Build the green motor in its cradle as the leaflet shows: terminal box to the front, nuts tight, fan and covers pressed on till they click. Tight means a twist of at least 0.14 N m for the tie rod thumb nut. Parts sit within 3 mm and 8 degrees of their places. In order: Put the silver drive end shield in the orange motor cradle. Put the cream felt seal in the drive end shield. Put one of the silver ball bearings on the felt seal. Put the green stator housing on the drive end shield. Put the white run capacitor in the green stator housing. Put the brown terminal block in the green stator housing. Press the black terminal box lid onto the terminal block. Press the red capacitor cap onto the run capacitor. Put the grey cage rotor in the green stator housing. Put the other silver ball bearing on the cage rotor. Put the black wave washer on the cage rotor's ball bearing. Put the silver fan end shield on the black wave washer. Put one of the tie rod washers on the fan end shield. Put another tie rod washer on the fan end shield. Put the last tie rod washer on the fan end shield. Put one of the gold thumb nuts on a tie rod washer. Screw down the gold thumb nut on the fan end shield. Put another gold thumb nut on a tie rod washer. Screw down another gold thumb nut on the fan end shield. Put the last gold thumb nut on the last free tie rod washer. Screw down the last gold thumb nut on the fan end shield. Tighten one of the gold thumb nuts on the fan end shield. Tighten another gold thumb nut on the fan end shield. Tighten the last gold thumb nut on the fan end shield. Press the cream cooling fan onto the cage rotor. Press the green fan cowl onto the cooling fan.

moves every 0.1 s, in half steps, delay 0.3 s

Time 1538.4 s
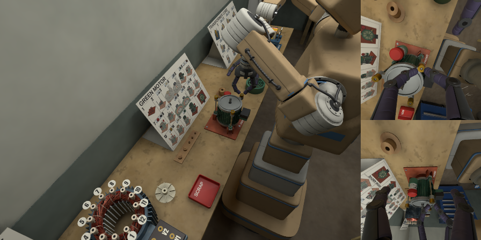C550 R563673461470584455583500444126t500425646i500574647e621595529 L558671434500600500599500485012t500514646i500486646e537575389

L500498496500398500500
L502498498500396502500
L504498498500402500500
L502500496500424500500
L500502496500452500500
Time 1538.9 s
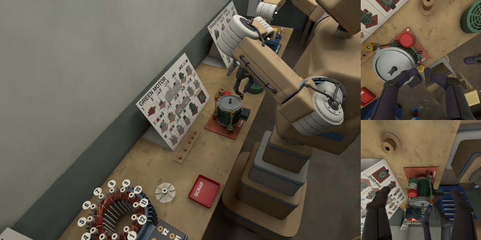C550 R563673461470584455583499444126t500425646i500574647e621595529 L558671434501600500579499561012t500515646i500486646e534580389

L500502496500478500500
L502502496500492500500
hold
hold
L500498498
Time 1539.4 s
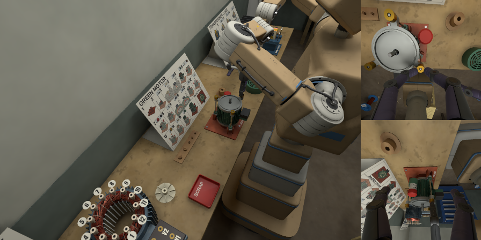C550 R563673461470584455583500444126t500425646i500574647e621595529 L558671434501600500541499591012t500515646i500486646e533583390

hold
Lt500496500i500504500
hold
hold
hold
hold
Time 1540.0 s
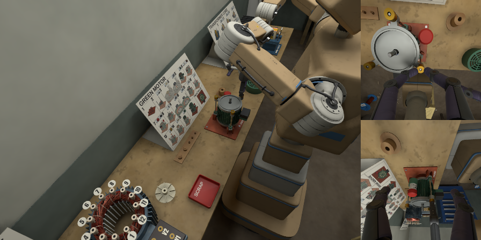C550 R563673461470584455583499444126t500425646i500574647e621595529 L558672434501600500540499591008t500513646i500488646e533583390

hold
hold
hold
hold
hold
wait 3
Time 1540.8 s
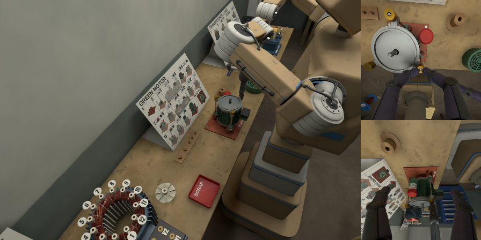C550 R563673461470584455583499444126t500425646i500574647e621595529 L558672434501600500540500591005t500511646i500489647e533583390

hold
hold
hold
hold
hold
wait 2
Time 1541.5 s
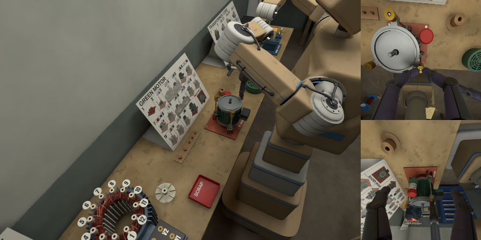C550 R563673461470584455583500444126t500425646i500574647e621595529 L558672434501600500540500591005t500511646i500489647e533583390

hold
hold
hold
hold
hold
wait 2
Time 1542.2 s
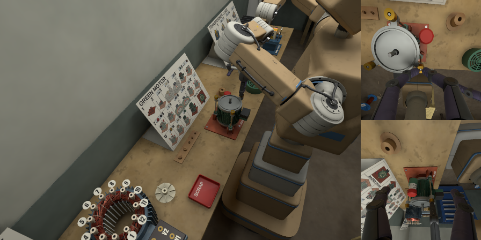C550 R563673461470584455583499444126t500425646i500574647e621595529 L558672434501600500540499591004t500511646i500489647e533583390

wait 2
L500502496
L500506496
L500508496i500501500
L500508496
L500512496
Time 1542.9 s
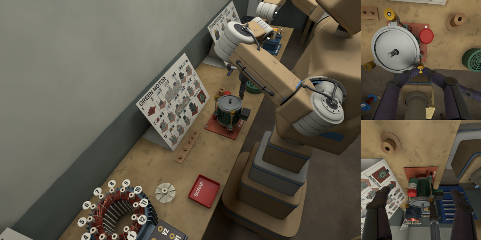C550 R563673461470584455583500444126t500425646i500574647e621595529 L558672434501600500540499591004t500511646i500490646e533583390

L500512494
L500512494
hold
hold
hold
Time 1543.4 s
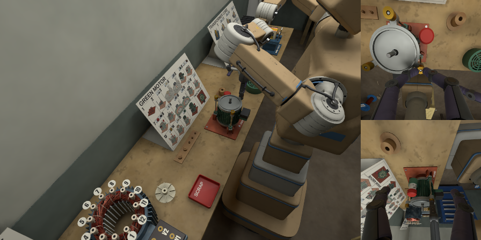C550 R563673461470584455583500444126t500425646i500574647e621595529 L558673434501600501540499591007t500512645i500488647e532584390

hold
hold
hold
hold
hold
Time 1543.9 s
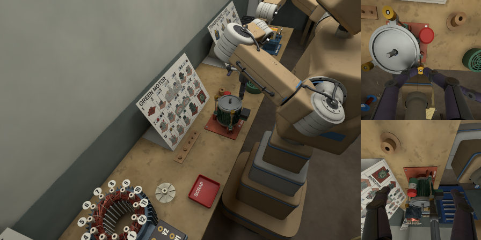C550 R563673461470584455583500444126t500425646i500574647e621595529 L558673434501600501540499591009t500512646i500487647e532584390

hold
hold
hold
hold
hold
Lt500497500
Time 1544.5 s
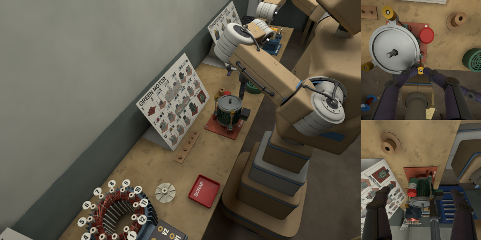C550 R563673461470584455583500444126t500425646i500574647e621595529 L558673434501600501540499591009t500512646i500487647e532584390

hold
hold
Lt500495499
Lt500494499
hold
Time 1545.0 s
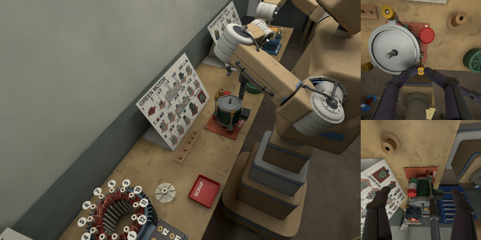C550 R563673461470584455583499444126t500425646i500574647e621595529 L558674434501600500540499591010t500514647i500487647e532584390

Lt500494498
Lt500494498
Lt500493497
hold
hold
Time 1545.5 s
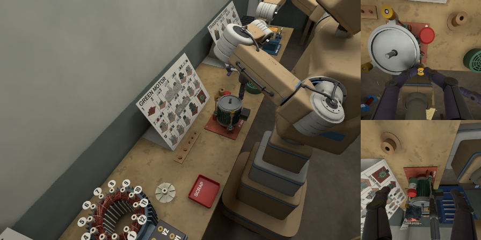C550 R563673461470584455583500444126t500425646i500574647e621595529 L558674434501600500540499591010t500513647i500486648e532584390

Lt500494498
Lt500495499
Lt500496499
Lt500497500
hold
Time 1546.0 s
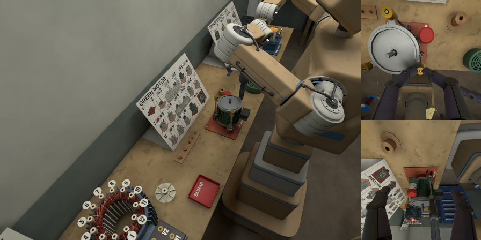C550 R563673461470584455583500444126t500425646i500574647e621595529 L558674434501600501540499591009t500511646i500486648e532584390

Lt500500501
hold
Lt500501501
hold
hold
Lt500499500
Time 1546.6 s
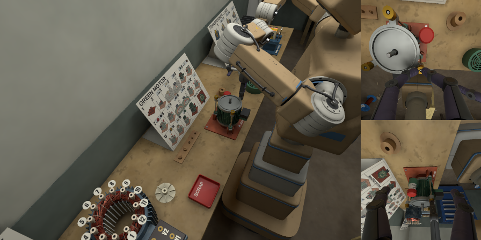C550 R563673461470584455583500444126t500425646i500574647e621595529 L558673434501600501540499591006t500510646i500488647e532584389

hold
hold
Lt500498500
Lt500497500
hold
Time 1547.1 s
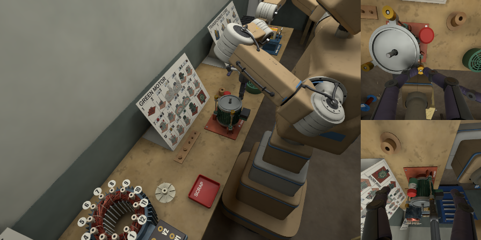C550 R563673461470584455583500444126t500425646i500574647e621595529 L558673434501600501540499591008t500512646i500487647e532584390

Lt500498500
hold
Lt500499500
hold
Lt500497500
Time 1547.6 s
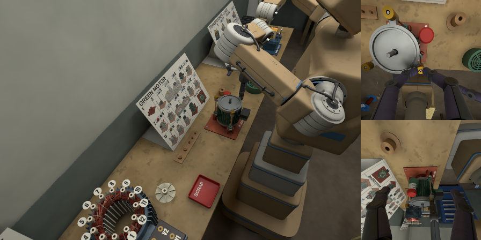C550 R563673461470584455583500444126t500425646i500574647e621595529 L558673434501600501540499591007t500511646i500487647e532584390

Lt500498500
Lt500498500
hold
hold
hold
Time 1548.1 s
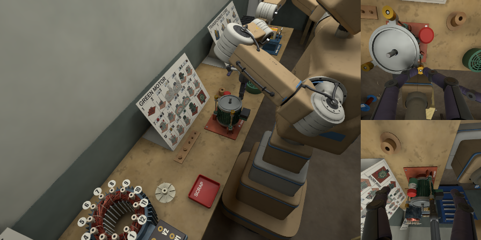C550 R563673461470584455583500444126t500425646i500574647e621595529 L558673434501600501540499591007t500511646i500487647e532584389

hold
L500504496
L500498496
L500496496t500499500
L502492496
hold
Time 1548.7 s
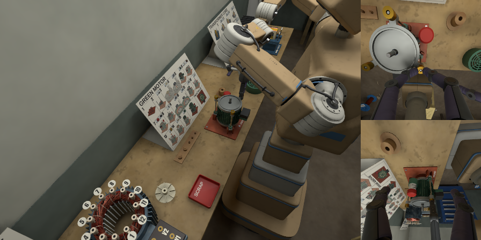C550 R563673461470584455583499444126t500425646i500574647e621595529 L558673434501600500540499591006t500511646i500488647e532583390

hold
L502496498
hold
hold
hold
hold
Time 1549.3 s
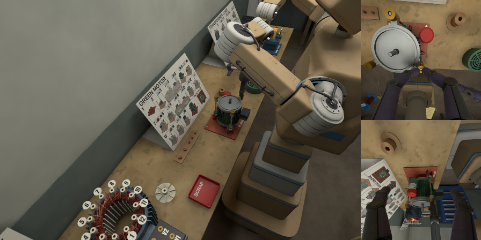C550 R563673461470584455583500444126t500425646i500574647e621595529 L558672434501600500540500591003t500510646i500490647e533583389

hold
Lt500498500i500502500
hold
Lt500499500
Li500502499
hold
Li500503499
hold
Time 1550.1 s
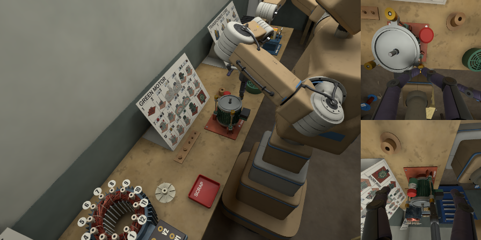C550 R563673461470584455583499444126t500425646i500574647e621595529 L558672434501600500540500591001t500509646i500491647e533583390

hold
hold
Li500502499
hold
hold
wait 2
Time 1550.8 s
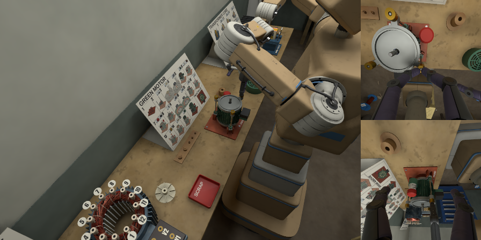C550 R563673461470584455583499444126t500425646i500574647e621595529 L558672434501600500540500591001t500509646i500491647e533583390

hold
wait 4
Li500502500
hold
hold
Li500502499
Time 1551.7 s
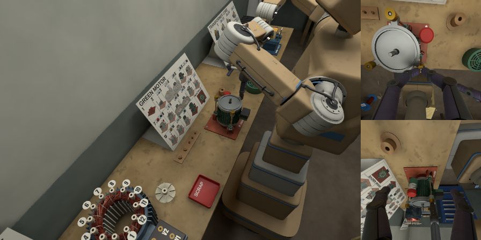C550 R563673461470584455583499444126t500425646i500574647e621595529 L558672434501600500540500591001t500509646i500491647e533583390

hold
hold
hold
hold
hold
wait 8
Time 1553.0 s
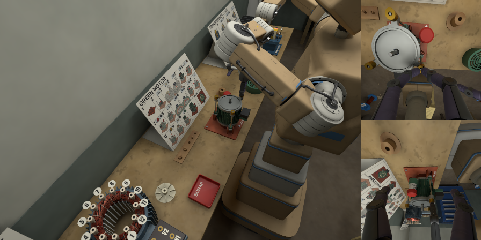C550 R563673461470584455583499444126t500425646i500574647e621595529 L558672434501600500540500591001t500509646i500491647e533583390

hold
hold
hold
hold
hold
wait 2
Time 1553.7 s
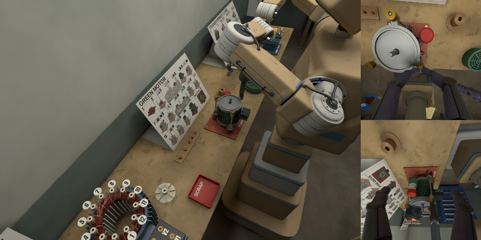C550 R563673461470584455583499444126t500425646i500574647e621595529 L558672434501600500540500591001t500509646i500491647e533583390

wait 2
L500500498
L500502498
L500504498
L500506496
L500510496
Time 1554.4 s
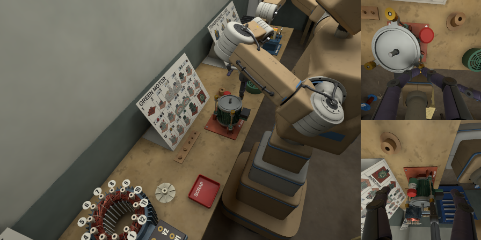C550 R563673461470584455583500444126t500425646i500574647e621595529 L558672434501600500540500591001t500509646i500491647e533583390

L500514494
L500516494
L500516494t500500501
Li500503500
hold
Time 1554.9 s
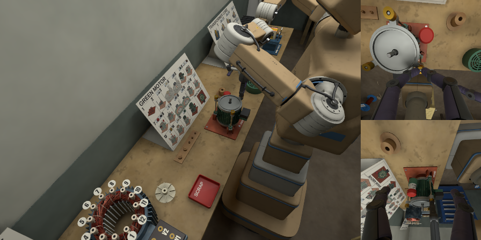C550 R563673461470584455583500444126t500425646i500574647e621595529 L558673434501600501540499591002t500509645i500490646e532584390

Li500505500
hold
Lt500499501i500505500
hold
hold
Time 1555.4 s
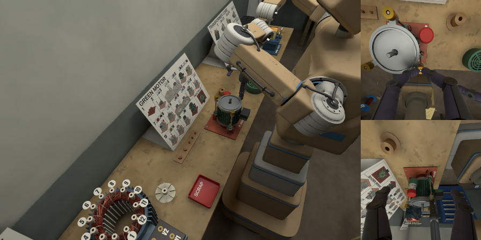C550 R563673461470584455583499444126t500425646i500574647e621595529 L558673434501600501540499591003t500509646i500490647e532584390

Lt500499500
L500498498500500500500i500505499
hold
hold
hold
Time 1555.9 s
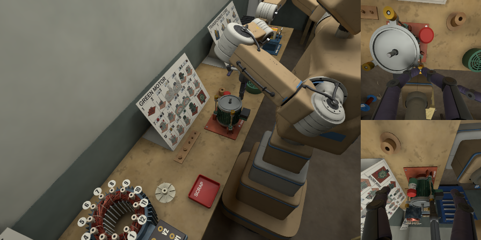C550 R563673461470584455583499444126t500425646i500574647e621595529 L558672434501600500540499592001t500508646i500491647e532583390

hold
Li500504499
hold
hold
Li500505499
hold
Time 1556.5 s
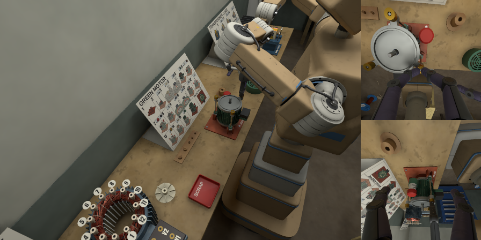C550 R563673461470584455583500444126t500425646i500574647e621595529 L558672434501600500540499592001t500508646i500491647e533583390

hold
hold
hold
hold
hold
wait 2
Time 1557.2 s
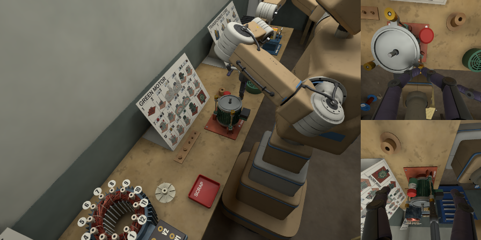C550 R563673461470584455583499444126t500425646i500574647e621595529 L558672434501600500540500592000t500508646i500492648e533583390

hold
hold
hold
Li500505499
hold
hold
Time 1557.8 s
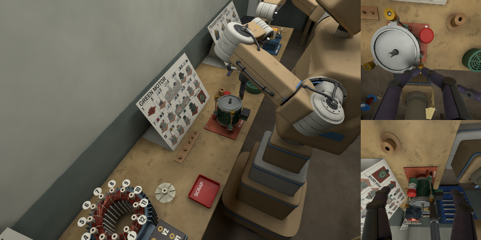C550 R563673461470584455583500444126t500425646i500574647e621595529 L558672434501600500540499592000t500508646i500492648e533583390

hold
L502502498502516500500
L502502498502534500500
L500504498502558500500
L500504498500576500500
L500502498500590500500
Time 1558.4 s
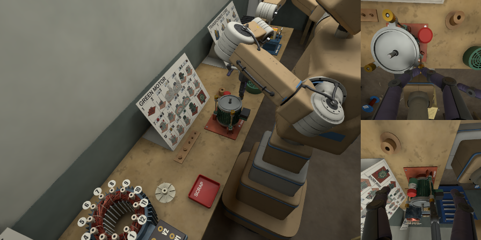C550 R563673461470584455583499444126t500425646i500574647e621595529 L558672434500600500550499586000t500508646i500492648e533582390

L502504500502596500500t500499500
L502504498502590500500
L502504498500578500500i500505499
L502504496500564500500
L504502496500546498500
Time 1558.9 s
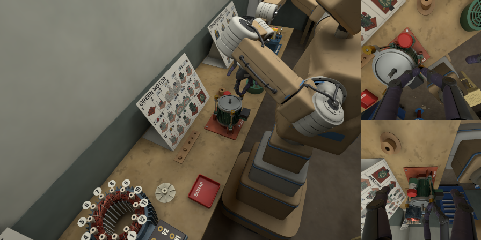C550 R563673461470584455583499444126t500425646i500574647e621595529 L558672434500600500594500535000t500508646i500492648e535579389

L502504496500526498500
hold
L502502496
hold
hold
